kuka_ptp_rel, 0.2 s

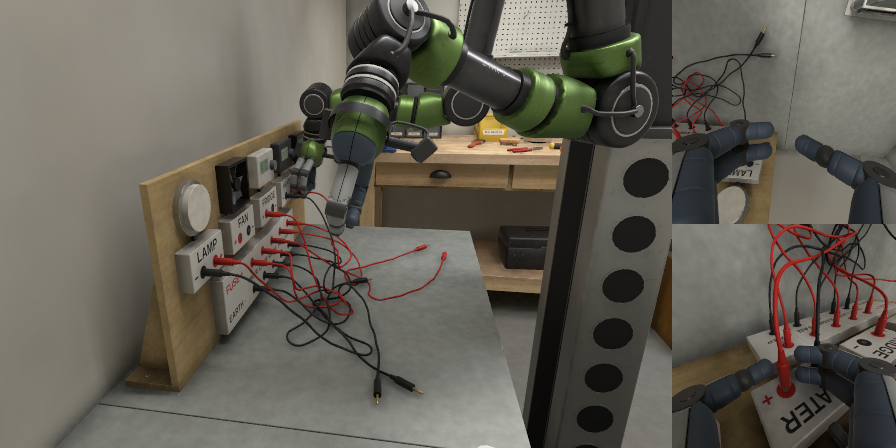R joints -2 2 96 -11 -90 -84, 511 -160 957, 17 49 -86, 0 87 50, 20, tips 0 -19 129, 12 18 131, -12 18 131. L joints 28 -24 137 -29 -83 -117, 316 389 1075, 22 0 -98, 0 100 0, 20, tips 0 19 129, 12 -18 130, -12 -18 130. Torso joints 809. Base. Camera 225 874 1252, 18 -93 -33, -98 -18 -2

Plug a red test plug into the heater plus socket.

R: GRIP(10.4)
R: SET_thumb({thumb_x 0.0, thumb_y 5.5, thumb_z 1.0})
R: SET_index({index_x 0.0, index_y -4.9, index_z -0.1})
R: SET_middle({middle_x 0.0, middle_y -5.1, middle_z 0.0})
